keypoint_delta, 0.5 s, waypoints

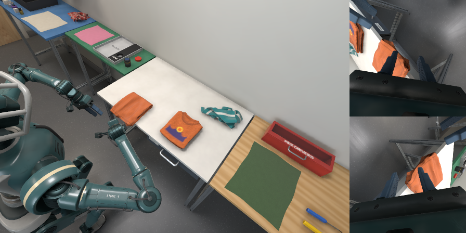R -234 820 515, -24 79 57, -47 -61 64, 47. L -363 819 610, 60 79 -13, -76 61 25, 47. Base. Camera 1690, 7 80 60, 100 -9 0

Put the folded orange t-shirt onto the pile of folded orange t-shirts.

R507532496506485538525443547 L492531510537485513539445533 B500500500
